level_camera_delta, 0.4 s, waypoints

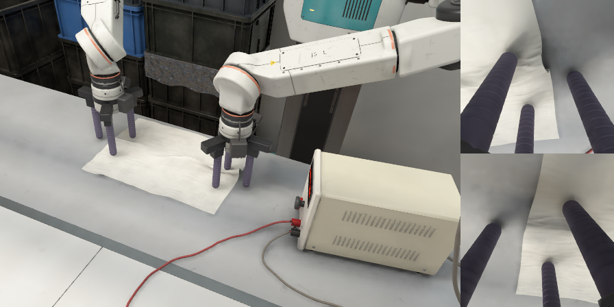R -243 556 737, 0 100 0, 79 0 62, 77. L 43 556 623, -1 100 0, 93 1 -37, 63. Camera 569, 5 62 79, 100 -8 0

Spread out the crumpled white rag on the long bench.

R506504498500500501481 L493503502500500499473
